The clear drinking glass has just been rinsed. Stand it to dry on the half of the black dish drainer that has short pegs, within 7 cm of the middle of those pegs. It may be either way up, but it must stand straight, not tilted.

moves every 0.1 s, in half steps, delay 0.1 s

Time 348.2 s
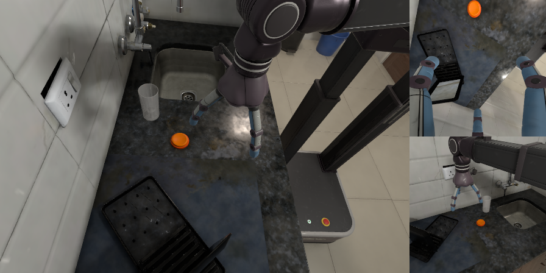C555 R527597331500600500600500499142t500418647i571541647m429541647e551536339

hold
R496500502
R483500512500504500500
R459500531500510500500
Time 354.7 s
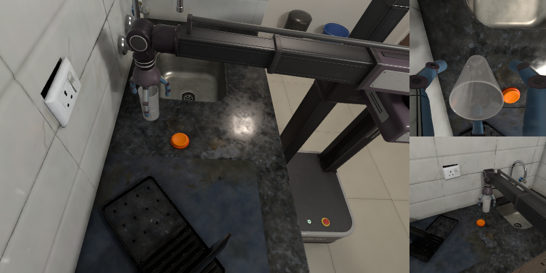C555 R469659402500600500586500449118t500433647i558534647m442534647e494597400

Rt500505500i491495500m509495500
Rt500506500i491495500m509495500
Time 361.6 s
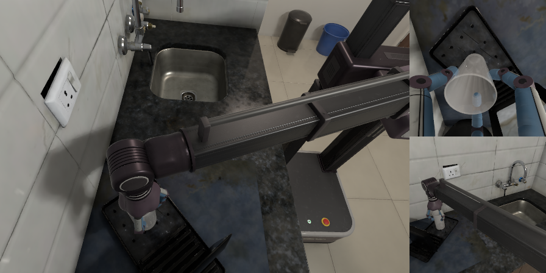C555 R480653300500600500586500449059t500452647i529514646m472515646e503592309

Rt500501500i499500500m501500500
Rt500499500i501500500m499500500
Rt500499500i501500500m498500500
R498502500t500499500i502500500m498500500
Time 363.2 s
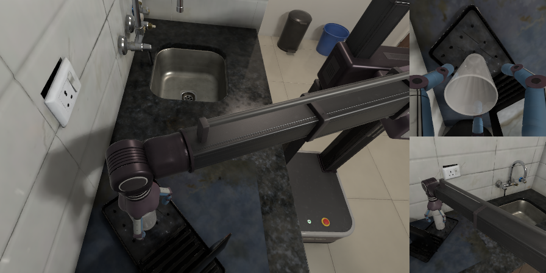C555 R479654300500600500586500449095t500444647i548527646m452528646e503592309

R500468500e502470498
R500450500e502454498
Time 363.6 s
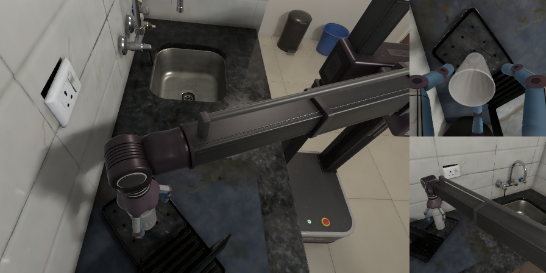C555 R479649300500600500586500449095t500444647i548527646m452528646e503588309

R500424500e502440500
R500426500e502440500
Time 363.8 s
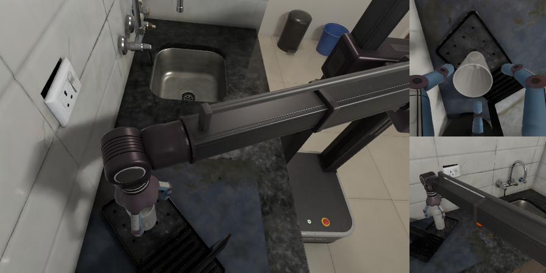C555 R479644300500600500586500449095t500444647i548527646m452528646e503584309

R500424500e502440500
R500426500e502440500
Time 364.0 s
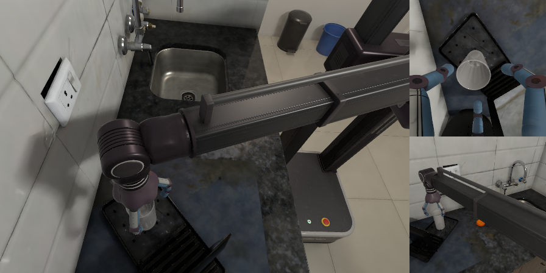C555 R479639300500600500586500449095t500444647i548527646m452528646e503579309

R500428500e502440500
R500436500e502440500
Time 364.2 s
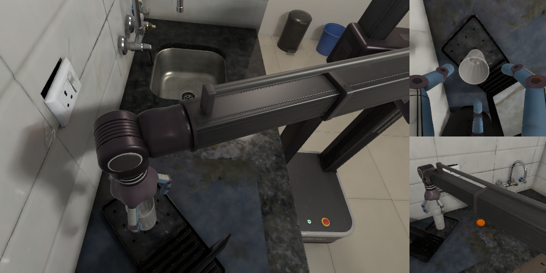C555 R479634300500600500586500449095t500444647i548527646m452528646e503574309

R500450500e502450500
hold
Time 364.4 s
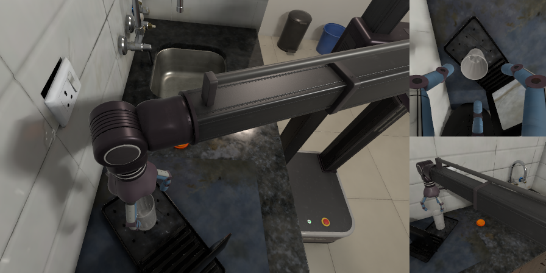C555 R479629300500600500586500449095t500444647i548527646m452528646e503569309

hold
hold
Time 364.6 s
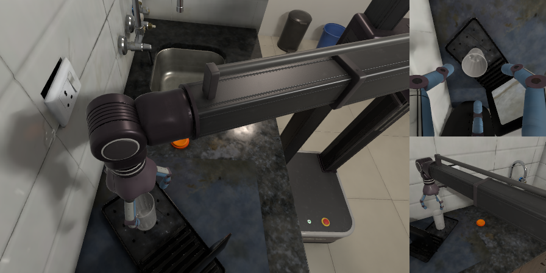C555 R479626300500600500586500449095t500444647i548527646m452528646e502565309

hold
hold
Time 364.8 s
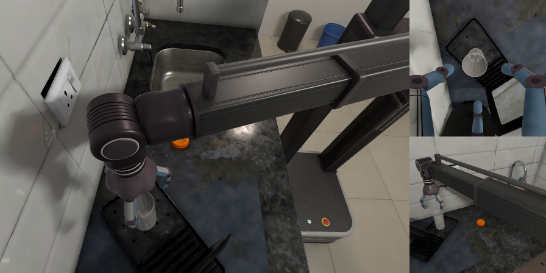C555 R479626300500600500586500449095t500444647i548527646m452528646e502565309

hold
hold
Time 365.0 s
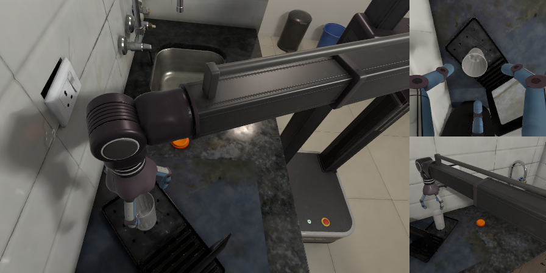C555 R479626300500600500586500449095t500444647i548527646m452528646e502565309

hold
hold
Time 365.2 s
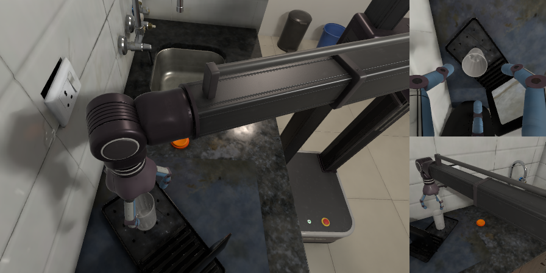C555 R479626300500600500586500449095t500444647i548527646m452528646e502565309

hold
hold
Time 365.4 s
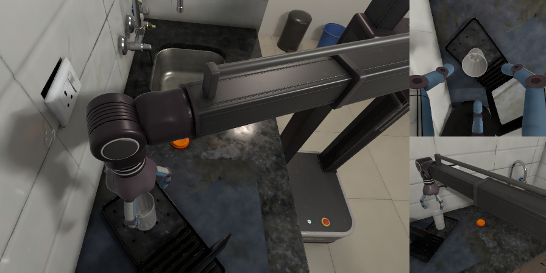C555 R479626300500600500586500449095t500444647i548527646m452528646e502565309

done
